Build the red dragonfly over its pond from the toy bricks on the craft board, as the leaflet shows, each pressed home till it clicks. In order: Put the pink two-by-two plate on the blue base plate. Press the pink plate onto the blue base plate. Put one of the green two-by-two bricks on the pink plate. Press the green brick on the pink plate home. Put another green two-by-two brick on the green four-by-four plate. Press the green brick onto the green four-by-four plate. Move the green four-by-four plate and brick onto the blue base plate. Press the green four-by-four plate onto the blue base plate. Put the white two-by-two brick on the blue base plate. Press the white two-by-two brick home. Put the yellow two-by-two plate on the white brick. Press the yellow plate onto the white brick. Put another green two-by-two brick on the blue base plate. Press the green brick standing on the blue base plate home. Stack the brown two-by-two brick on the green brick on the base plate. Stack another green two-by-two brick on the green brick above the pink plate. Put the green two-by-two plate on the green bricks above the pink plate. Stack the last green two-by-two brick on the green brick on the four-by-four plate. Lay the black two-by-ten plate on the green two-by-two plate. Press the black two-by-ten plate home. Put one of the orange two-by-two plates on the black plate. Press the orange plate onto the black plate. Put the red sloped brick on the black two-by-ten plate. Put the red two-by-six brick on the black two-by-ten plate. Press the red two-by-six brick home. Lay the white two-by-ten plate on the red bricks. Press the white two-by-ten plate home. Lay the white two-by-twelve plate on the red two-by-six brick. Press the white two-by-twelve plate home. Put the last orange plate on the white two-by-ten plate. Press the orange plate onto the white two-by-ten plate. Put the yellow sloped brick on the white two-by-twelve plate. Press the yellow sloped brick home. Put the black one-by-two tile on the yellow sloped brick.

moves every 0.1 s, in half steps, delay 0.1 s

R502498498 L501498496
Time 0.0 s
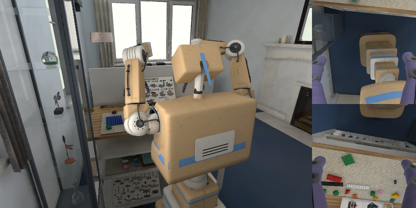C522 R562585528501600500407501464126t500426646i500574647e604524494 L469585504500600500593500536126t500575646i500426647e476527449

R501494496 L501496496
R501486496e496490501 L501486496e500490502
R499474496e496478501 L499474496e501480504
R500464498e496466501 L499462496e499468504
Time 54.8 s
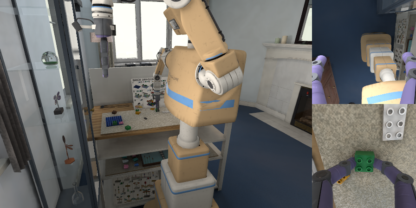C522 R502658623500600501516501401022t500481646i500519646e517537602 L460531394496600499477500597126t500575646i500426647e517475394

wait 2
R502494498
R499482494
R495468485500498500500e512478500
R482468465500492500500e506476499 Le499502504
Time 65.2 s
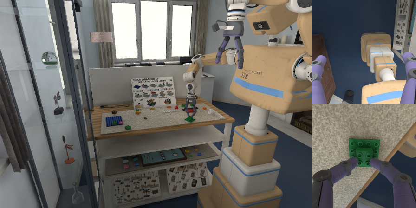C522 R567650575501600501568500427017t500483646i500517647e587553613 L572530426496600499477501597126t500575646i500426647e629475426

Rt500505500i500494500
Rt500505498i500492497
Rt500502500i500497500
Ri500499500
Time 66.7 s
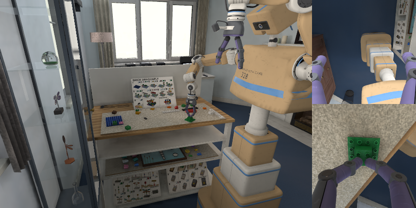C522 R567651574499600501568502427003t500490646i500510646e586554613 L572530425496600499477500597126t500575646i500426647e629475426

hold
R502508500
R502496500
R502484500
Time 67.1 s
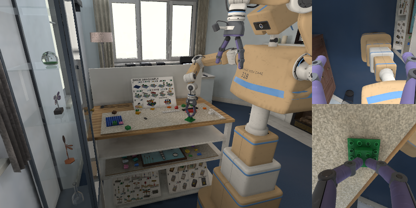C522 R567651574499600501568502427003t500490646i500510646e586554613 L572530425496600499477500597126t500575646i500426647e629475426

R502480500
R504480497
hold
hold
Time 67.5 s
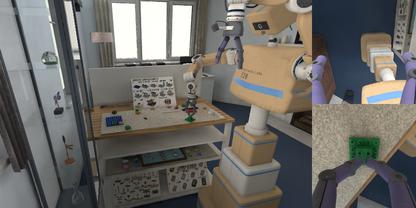C522 R567649574499600501568502427003t500490646i500510647e587553614 L572530426496600498477501597126t500575646i500426647e629475426

R502496500
hold
Rt500495500i500506500
Rt500483500i500517500
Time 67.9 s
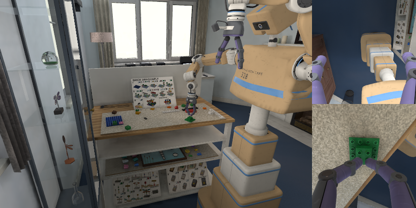C522 R567648574499600501568501427003t500490646i500510647e587552614 L572530426496600499477501597126t500575646i500426647e629475426

Rt500481500i500519500
Ri500515500
hold
hold
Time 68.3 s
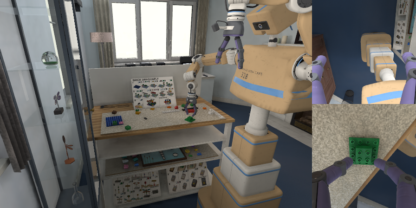C522 R567648574499600501568501427039t500471646i500527647e587552614 L572530426496600499477501597126t500575646i500426647e629475426

R504500497
R504512499
R504526499
R504532501
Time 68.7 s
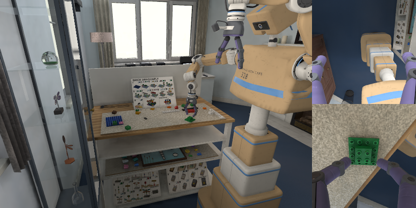C522 R567650574499600501568501427044t500470646i500530647e587553614 L572530426496600499477500597126t500575646i500426647e629475426

R502526502
R502514500
R502502500
R504498499
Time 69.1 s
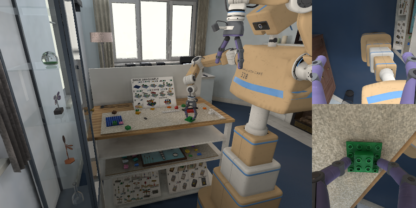C522 R567655574499600501568501427044t500470646i500530647e586556612 L572530426496600499477501597126t500575646i500426647e629475426

Rt500507500i500494500
Rt500513500i500488500
Rt500513500i500488500
Rt500506500i500487500
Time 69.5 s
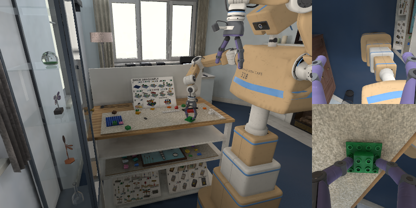C522 R567656575499600501568502427033t500476647i500526647e587556613 L572530426496600499477500597126t500575646i500426647e629475426

Rt500502499i500498499
Rt500508498i500491497
R502496498t500512496i500487495
R498482500500502500500t500513496i500483494
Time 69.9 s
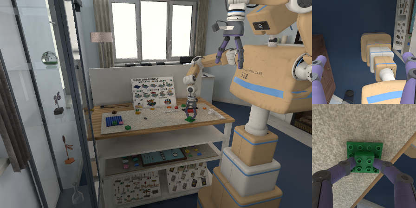C522 R567656575499600501568502427023t500481647i500520647e587556613 L572530426496600499477500597126t500575646i500426647e629475426

R491468506
R473468520500508500500
R456476534500516500500
R440484547500522500500
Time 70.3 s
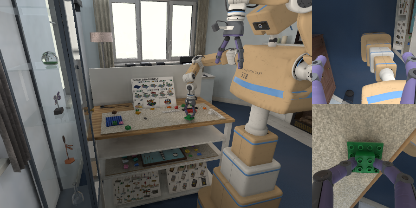C522 R565651576499600501566501425022t500482647i500520647e587554614 L572530426496600499477501597126t500575646i500426647e629475426

R430490555500526500500
R425492561500528500500
R422492559500528502500
R422492559500526502500
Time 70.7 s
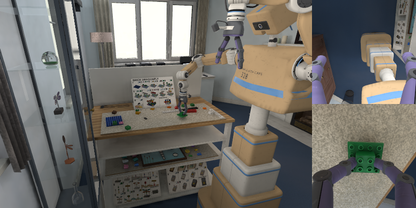C522 R551650588500600500552500415024t500481647i500522647e586552614 L572530426496600499477501597126t500575646i500426647e629475426

R426492556502526502500
R438492548502522502500
R447492542502518502500
R460494533502514502500
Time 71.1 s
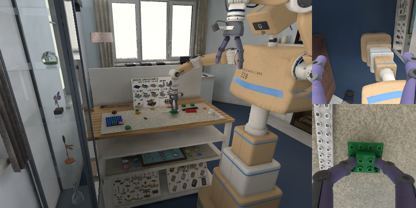C522 R535649599500600500535500406026t500481647i500523648e581553607 L572530426496600498477501597126t500575646i500426647e629475425

R470496525502512502500
R484496513
hold
hold
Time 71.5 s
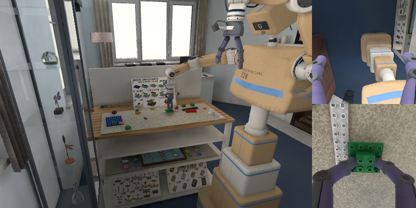C522 R528648605500600501528501404026t500481647i500523648e576554601 L572530426496600499477501597126t500575646i500426647e629475425

hold
B501500500
B503500500
B507500500
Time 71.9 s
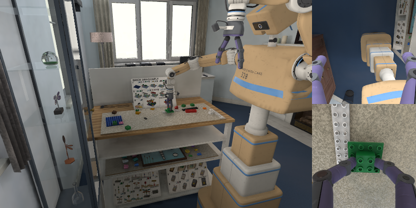C522 R528648605500600501528501404026t500481647i500523648e576554601 L572530426496600499477501597126t500575646i500426647e629475425

B512500500
B516500500
R502498498 B519500500
B523500500
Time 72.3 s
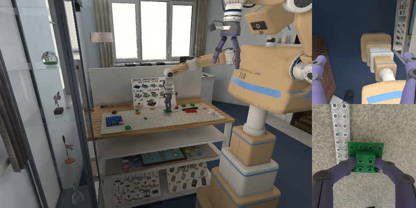C522 R524648604500600501528501404026t500481647i500523648e571554599 L568530425496600499477500597126t500575646i500426647e625475425

B527500500
B531500500
B533500500
B537500500
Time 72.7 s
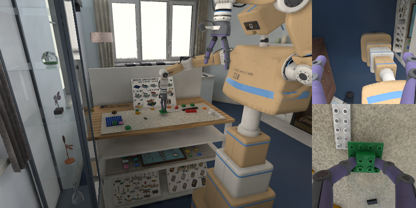C522 R513649602500600501528501404026t500481647i500523648e561554597 L557530422496600499477501597126t500575646i500426647e614475422

B539501500
B542501500
B543500500
B545500500
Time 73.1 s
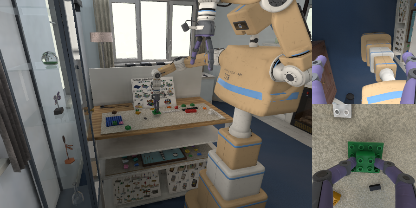C522 R498649598500600501528501404026t500481647i500523648e545554593 L541530418496600499477501597126t500575646i500426647e599475418

B546500500
B546500500
B548500500
B549500500
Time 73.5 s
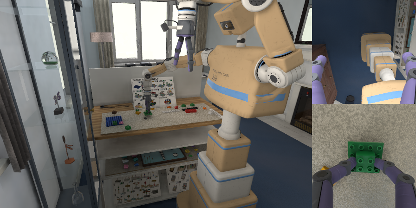C522 R479649594500600501528501404026t500481647i500523648e527554589 L523530414496600498477501597126t500575646i500426647e581475414

B548500501
B548501501
B547501500
B545500500
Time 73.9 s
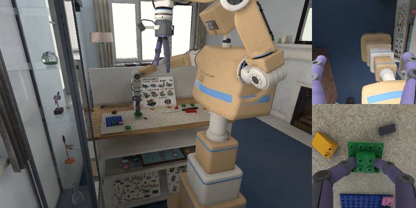C522 R460649589500600501528501404026t500481647i500523648e507554584 L504530409496600498477501597126t500575646i500426647e561475409

B545500500
B542500500
B541500500
B538500500
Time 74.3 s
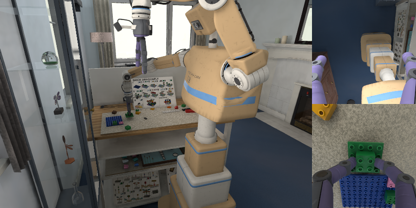C522 R442649584500600501528501404026t500481647i500523648e489554580 L486530405496600499477501597126t500575646i500426647e543475405

B535500500
B532500500
B529500500
B526500500
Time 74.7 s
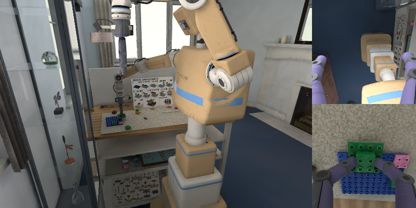C522 R427649581500600501528501404026t500481647i500523648e475554577 L471530401496600499477501597126t500575646i500426647e529475401

B522500500
B518500500
B513500500
B510500500
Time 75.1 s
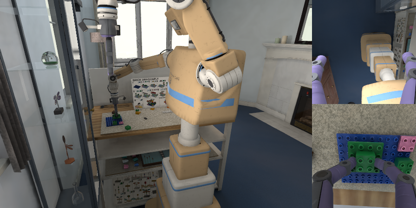C522 R418649579500600501528501404026t500481647i500523648e466554574 L462530399496600499477501597126t500575646i500426647e520475399

B506500500
hold
hold
hold
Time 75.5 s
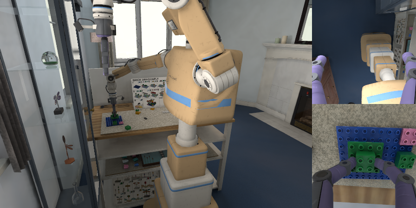C522 R415649578500600501528501404026t500481647i500523648e463554574 L459530398496600499477501597126t500575646i500426647e517475398

hold
hold
R496496491
R490498484500498498500
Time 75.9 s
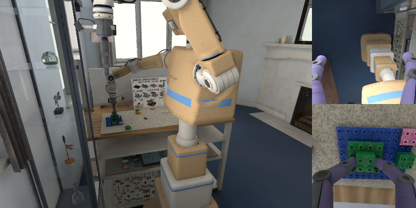C522 R415649578500600501528501404026t500481647i500523648e463554574 L459530398496600499477500597126t500575646i500426647e517475398

R495506485
R500516492
R504518499
R504512499
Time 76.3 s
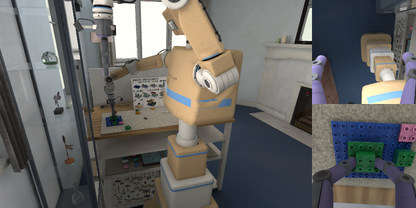C522 R414651576501600501529501404026t500481647i500523648e460556568 L459530398496600499477500597126t500575646i500426647e517475398

R506504499500500502500
hold
hold
hold
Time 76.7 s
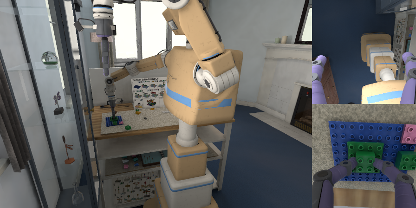C522 R414653576500600501529501404022t500482647i500521647e460558568 L460530398496600499477501597126t500575646i500426647e517475398

hold
R504498497
R505500497
R505500497
R506500499
